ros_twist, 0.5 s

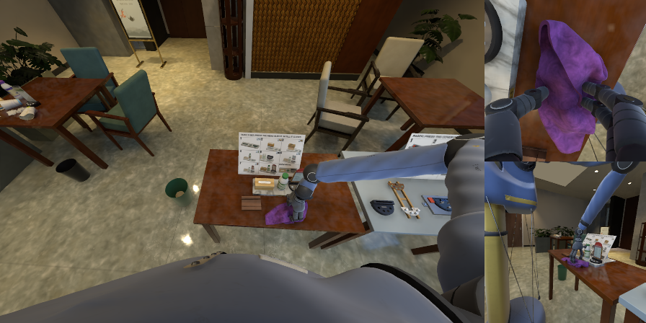R 494 -265 789, -1 0 -100, -97 -25 1, 59, tips 0 -42 177, 15 40 178, -15 40 177. Base. Camera 129 -2 1742, 59 5 -80, 8 -100 0

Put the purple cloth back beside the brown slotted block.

twist: {linear: {x: 0.000, y: 0.001, z: 0.000}, angular: {x: 0.00, y: 0.00, z: 0.00}}
gripper: {position: 0.023}
thumb: {thumb_x: 0.000, thumb_y: 0.045, thumb_z: -0.005}
index: {index_x: 0.000, index_y: -0.039, index_z: -0.007}
middle: {middle_x: 0.000, middle_y: -0.036, middle_z: -0.006}
cmd_vel: {linear: {x: 0.000, y: 0.000}, angular: {z: 0.000}}
